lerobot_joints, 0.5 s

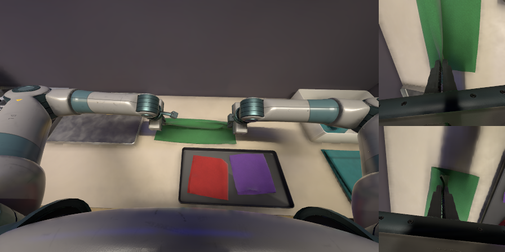R joints 72 46 -95 130 -135 83 -2, 538 -198 76, 39 0 -92, -92 1 -39, 4. L joints 72 40 -95 127 46 -86 0, 546 154 76, 40 0 -92, -92 1 -40, 5. Torso joints 746. Base. Camera 127 2 659, 56 2 -82, 3 -100 0
{"right_j1.pos": 71.9, "right_j2.pos": 46.4, "right_j3.pos": -94.7, "right_j4.pos": 129.9, "right_j5.pos": -134.7, "right_j6.pos": 83.3, "right_j7.pos": -2.0, "right_grip.pos": 3, "left_j1.pos": 72.2, "left_j2.pos": 39.7, "left_j3.pos": -94.6, "left_j4.pos": 127.2, "left_j5.pos": 45.8, "left_j6.pos": -85.7, "left_j7.pos": 0.1, "left_grip.pos": 4, "t1.pos": 745.7, "forward.pos": 0.0, "left.pos": 0.0, "turn_left.pos": 0.0}

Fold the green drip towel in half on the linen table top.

{"right_j1.pos": 69.2, "right_j2.pos": 46.6, "right_j3.pos": -96.0, "right_j4.pos": 131.9, "right_j5.pos": -139.9, "right_j6.pos": 83.8, "right_j7.pos": 0.5, "right_grip.pos": 2, "left_j1.pos": 69.8, "left_j2.pos": 39.9, "left_j3.pos": -96.1, "left_j4.pos": 129.6, "left_j5.pos": 40.4, "left_j6.pos": -86.7, "left_j7.pos": 2.8, "left_grip.pos": 3, "t1.pos": 745.7, "forward.pos": -0.1, "left.pos": 0.2, "turn_left.pos": 0.0}
